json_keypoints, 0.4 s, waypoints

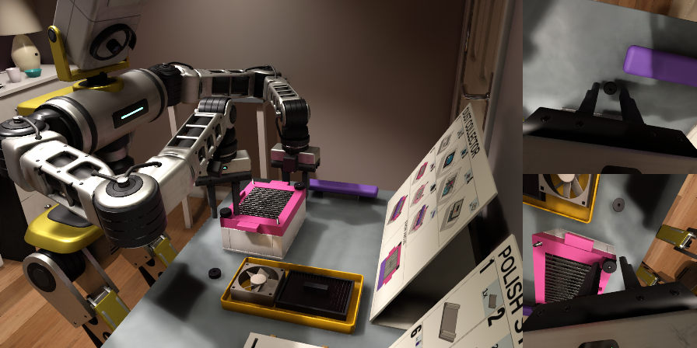R 325 -25 897, -1 0 -100, -84 -54 1, 35. L 403 209 829, 0 0 -100, 100 -2 0, 37. Base. Camera 710 -734 1351, -35 83 -43, 93 36 -6
{"right": {"points": [326.3, -25.0, 1016.6, 347.6, -10.6, 896.2, 301.7, -40.3, 897.0]}, "left": {"points": [403.5, 209.2, 949.4, 431.5, 208.7, 829.4, 374.8, 209.9, 829.5]}, "base": [0.0, 0.0, 0.000]}

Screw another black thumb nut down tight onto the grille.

{"right": {"points": [326.4, -25.0, 1016.6, 347.2, -9.8, 896.3, 302.3, -41.1, 897.0]}, "base": [-0.1, 0.0, 0.000]}
